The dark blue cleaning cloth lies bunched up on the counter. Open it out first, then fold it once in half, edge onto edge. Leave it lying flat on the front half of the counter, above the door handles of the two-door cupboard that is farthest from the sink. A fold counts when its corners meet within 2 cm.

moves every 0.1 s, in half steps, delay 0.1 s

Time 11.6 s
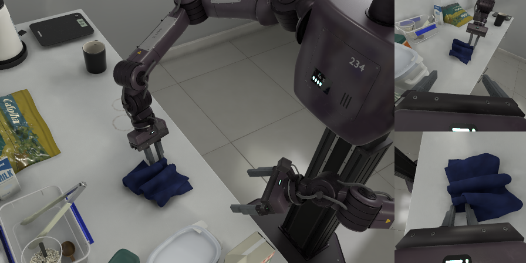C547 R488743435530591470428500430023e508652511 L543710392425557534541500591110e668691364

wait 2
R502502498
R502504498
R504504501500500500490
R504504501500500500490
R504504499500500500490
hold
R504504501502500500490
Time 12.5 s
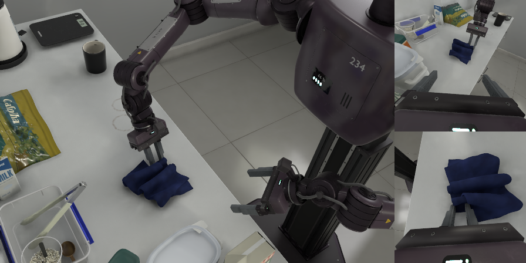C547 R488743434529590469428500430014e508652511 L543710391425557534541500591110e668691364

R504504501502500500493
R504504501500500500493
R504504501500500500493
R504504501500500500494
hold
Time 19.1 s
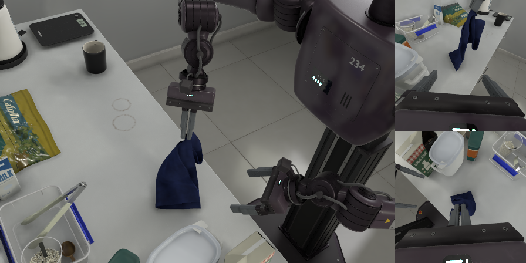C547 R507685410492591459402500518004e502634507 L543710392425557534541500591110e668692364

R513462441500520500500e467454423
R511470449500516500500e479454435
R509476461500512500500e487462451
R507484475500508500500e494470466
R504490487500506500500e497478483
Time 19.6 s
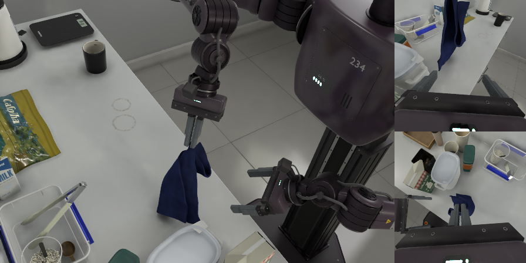C547 R509676396486591461406500534004e497623491 L543710391425557534541500591110e669691364

R503494494e500490490
Re499502496
hold
hold
hold
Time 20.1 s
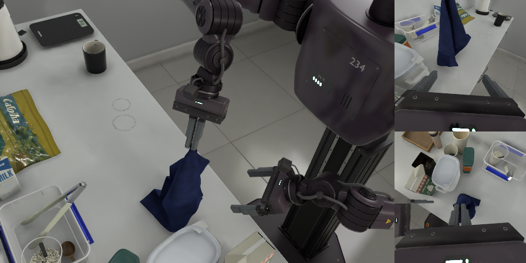C547 R509675395485591461406500535004e497622490 L543710391425557534541500591110e668691364

hold
hold
R502500502
hold
hold
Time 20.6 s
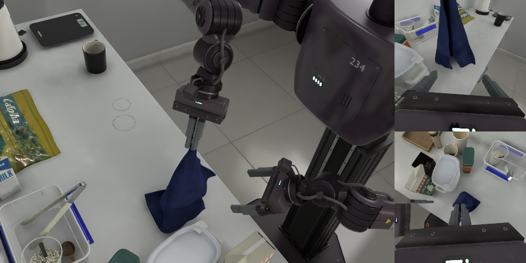C547 R509676395485591461407500535004e497622490 L543710391425557534541500591110e668691364

hold
hold
hold
hold
hold
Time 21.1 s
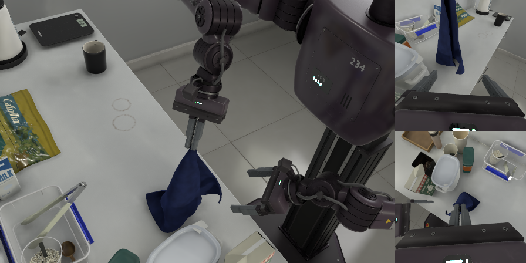C547 R509676395485591461406500535004e497622490 L543710391425557534541500591110e668691364

hold
hold
hold
hold
hold
hold
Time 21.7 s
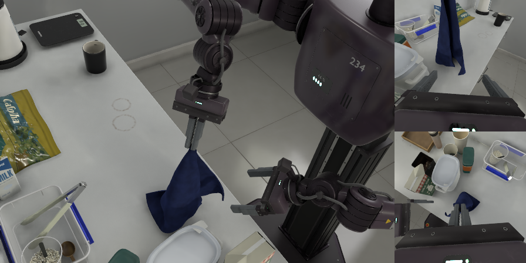C547 R509676395485591461406500535004e497622490 L543710391425557534541500591110e668691364

hold
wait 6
R502498500500496500500
R502498500500488502500e502492511
R500498498500480502500e503486517
R500498498500472500500e507480519
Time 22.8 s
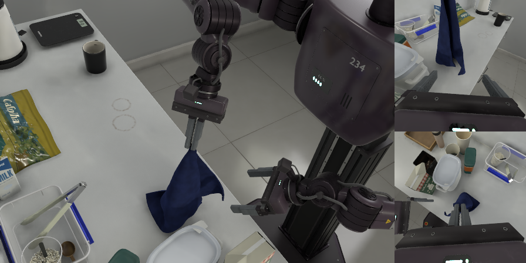C547 R509675395488591460404499527004e497620492 L543710391425557534541500591110e668691364

R500498498500468500500e507482519
R500498498498466500500e507486516
R501498496500466500500e504484513
R500498498500466500500
R500498498500466500500
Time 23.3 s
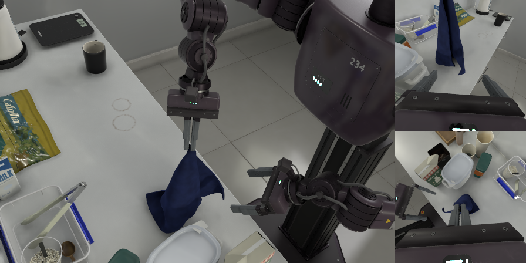C547 R508675394502591458400500495004e499616496 L543710391425557534541500591110e668692364

R498498498500466500500
R500498498500466500500
R502500498500468500500
R502500500500472500500e499492492
R500498500500478500495
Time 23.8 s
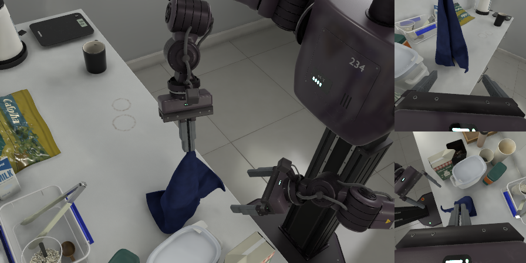C547 R508676393515591461407500464004e499616494 L543710391425557534541500591110e668692364

R500496500500486500500
R502500500500492500500
hold
hold
hold
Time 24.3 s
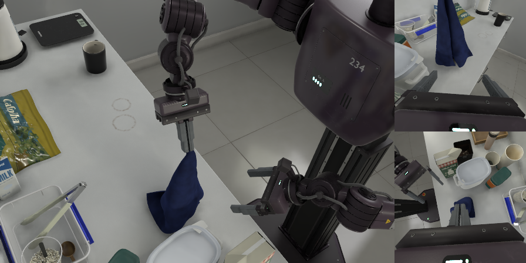C547 R507675393518591462409500458002e499615494 L543710391425557534541500591110e668692364

hold
hold
hold
hold
hold
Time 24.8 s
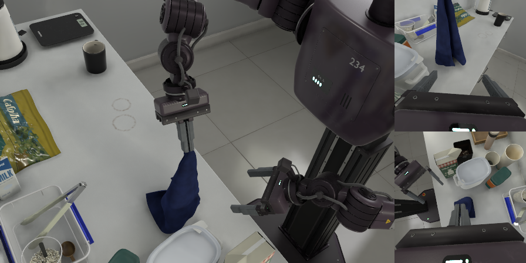C547 R507675393518591462409500458002e499615494 L543710391425557534541500591110e668692364

hold
hold
hold
hold
hold
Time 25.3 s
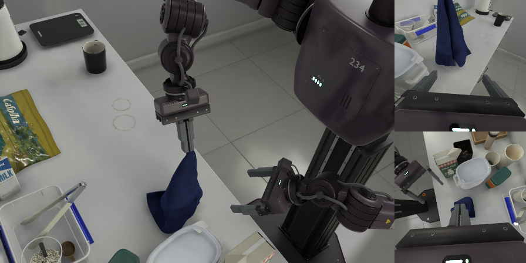C547 R507675393518591462409500458002e499615494 L543710391425557534541500591110e668692364

hold
hold
hold
hold
hold
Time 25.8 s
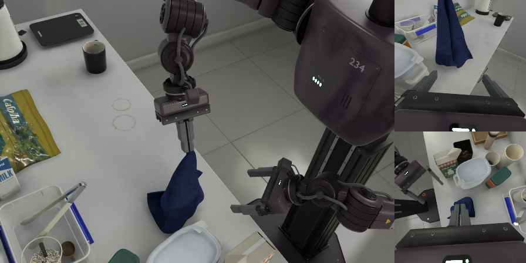C547 R507675393518591462409500458002e499615494 L543710391425557534541500591110e668692364

hold
hold
hold
hold
hold
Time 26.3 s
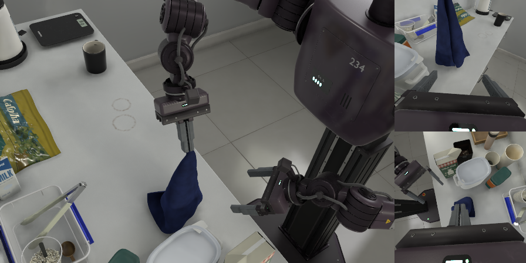C547 R507675393518591462409500458002e499615494 L543710391425557534541500591110e668692364

hold
hold
hold
hold
hold
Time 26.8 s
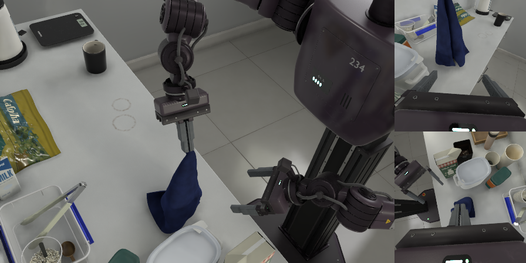C547 R507675393518591462409500458002e499615494 L543710391425557534541500591110e668692364

hold
hold
hold
hold
hold
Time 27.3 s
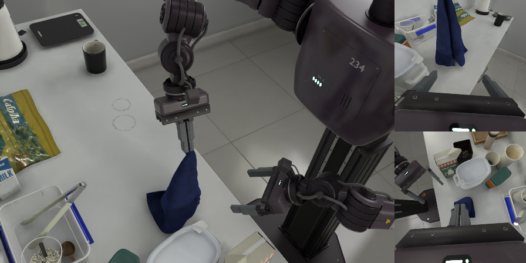C547 R507675393518591462409500458002e499615494 L543710391425557534541500591110e668692364

hold
hold
hold
hold
hold
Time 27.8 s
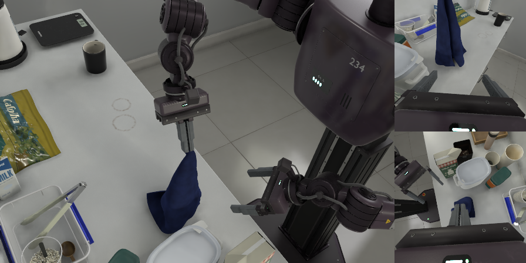C547 R507675393518591462409500458002e499615494 L543710391425557534541500591110e668692364

hold
hold
hold
hold
hold
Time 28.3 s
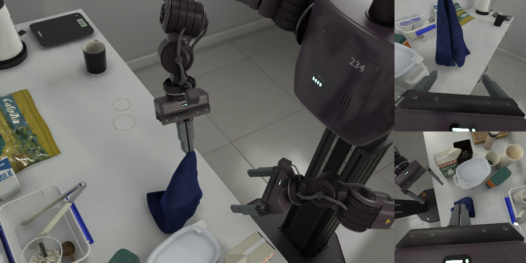C547 R507675393518591462409500458002e499615494 L543710391425557534541500591110e668692364

hold
hold
hold
hold
hold
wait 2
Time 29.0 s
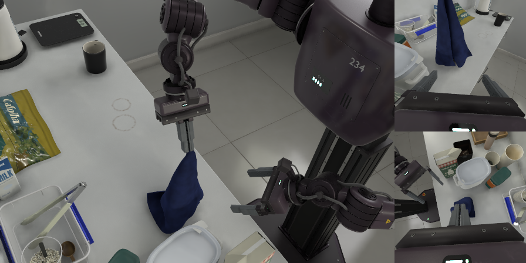C547 R507675393518591462409500458002e499615494 L543710391425557534541500591110e668692364

hold
hold
hold
hold
hold
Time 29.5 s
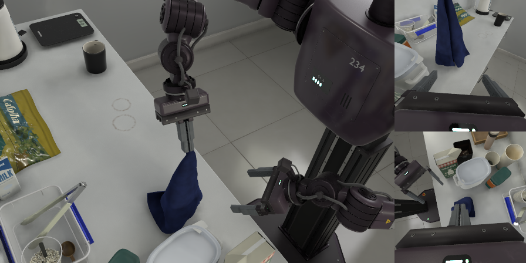C547 R507675393518591462409500458002e499615494 L543710391425557534541500591110e668692364

hold
hold
hold
hold
hold
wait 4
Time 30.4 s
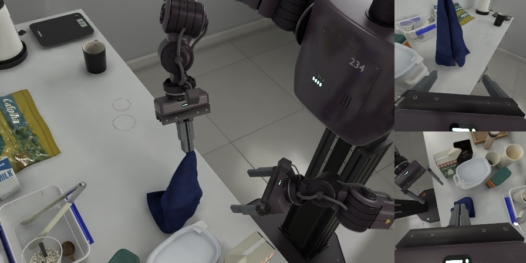C547 R507675393518591462409500458002e499615494 L543710391425557534541500591110e668692364

hold
hold
Le497494481
Le497482447
Le495472424
R502498500500498500500 Le492466419
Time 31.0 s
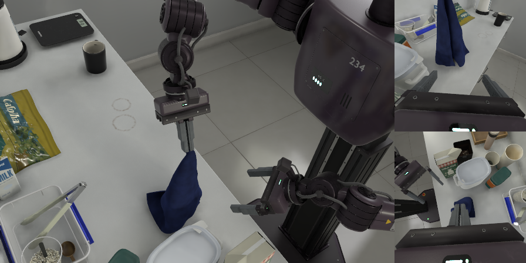C547 R507675393518591462409500458002e499615494 L543710391426557534541500591110e668688354

Le487464425
Le484462430
Le481462434
Le478462439
Le477464447
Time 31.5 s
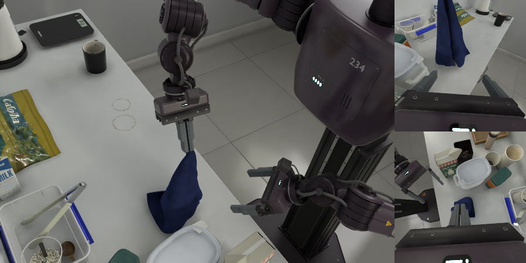C547 R507675393518591462410500457002e499615494 L543710391425557534541500591110e664677335

Le476464453
Le475464457
Le475466461
Le476468465
Le475470469
